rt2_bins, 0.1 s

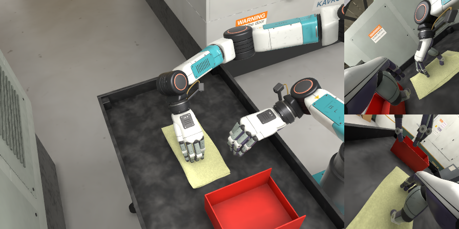R 625 -127 861, -1 0 -100, -2 100 0, 65, tips 15 8 122, 21 88 123, 4 88 123, -13 88 120, -28 89 104. L 537 -19 959, 42 -2 -91, -91 4 -42, 33, tips 15 -23 122, 21 -71 123, 4 -71 123, -13 -72 120, -27 -73 108. Camera 853 438 1698, -19 -64 -74, -93 36 -8

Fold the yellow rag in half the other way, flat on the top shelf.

0 128 128 127 128 128 128 77 128 128 128 128 128 128 128 128 128 128 128 128 128 128 128 128 128 128 128 128 128 165 128 128 128 128 128 128 128 128 128 128 128 128 128 128 128
